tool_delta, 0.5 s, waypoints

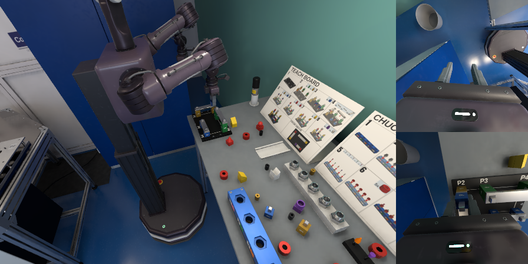R 23 621 959, 0 100 0, 25 0 -97, 27. L -159 565 1327, -1 100 0, -22 0 -98, 46. Base. Camera 707, -7 66 75, 99 11 0

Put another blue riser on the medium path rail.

R500501500499500501519 L500500500500500501500 B500499500
